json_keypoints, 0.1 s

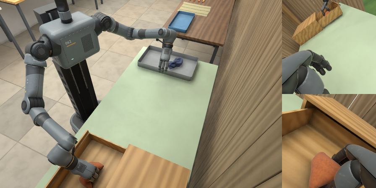R 646 -380 41, 0 10 -99, 94 33 3, 19, tips 16 24 123, 25 60 125, 6 59 125, -13 54 121. L 454 414 144, -1 -1 -100, -48 88 0, 70, tips 16 -3 123, 27 -89 125, 6 -90 124, -16 -90 121. Base. Camera 1034 -445 988, -45 49 -75, 73 68 0
{"right": {"points": [646.5, -392.6, 160.8, 627.8, -386.6, 40.8, 664.8, -373.7, 42.0], "thumb": [16.5, 24.0, 123.3], "index": [24.7, 60.4, 124.6], "middle": [5.6, 58.8, 124.9], "ring": [-13.2, 53.8, 121.1]}, "left": {"points": [455.5, 414.4, 263.7, 433.1, 453.0, 143.6, 475.8, 374.1, 143.8], "thumb": [16.5, -3.4, 123.5], "index": [27.4, -89.3, 125.0], "middle": [5.6, -89.9, 124.3], "ring": [-16.5, -90.0, 121.0]}, "base": [0.0, 0.0, 0.000]}

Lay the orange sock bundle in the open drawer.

{"right": {"points": [643.1, -382.6, 157.2, 629.7, -386.9, 36.6, 663.7, -375.1, 37.8], "thumb": [16.7, 26.4, 123.0], "index": [24.8, 59.0, 124.3], "middle": [5.6, 58.8, 124.0], "ring": [-13.3, 53.5, 121.0]}, "left": {"points": [455.6, 414.6, 263.6, 433.0, 453.3, 143.5, 475.9, 374.1, 143.7], "thumb": [16.7, -3.1, 123.5], "index": [27.8, -89.5, 124.9], "middle": [5.6, -90.5, 124.2], "ring": [-16.8, -89.6, 121.0]}}
